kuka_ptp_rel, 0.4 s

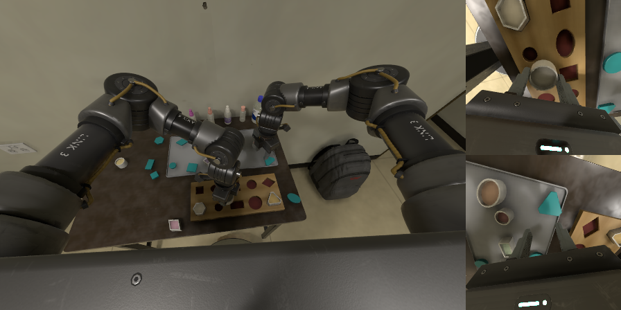R joints 85 18 -110 85 -68 -3 38, 539 -157 71, -1 0 -100, -87 -50 1, 48. L joints 84 -4 -113 111 -71 -13 90, 346 9 74, 0 0 -100, 91 -42 -1, 53. Torso joints 754. Base. Camera 121 -4 688, 56 -3 -83, -5 -100 0

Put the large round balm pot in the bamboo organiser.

R: PTP_REL {A1 -1.42, A2 -7.27, A3 -0.42, A4 -21.35, A5 0.41, A6 6.21, A7 -2.42}
L: PTP_REL {A1 -2.12, A2 -11.84, A3 0.20, A4 -14.24, A5 0.48, A6 2.90, A7 -1.06}
L: GRIP(44.5)
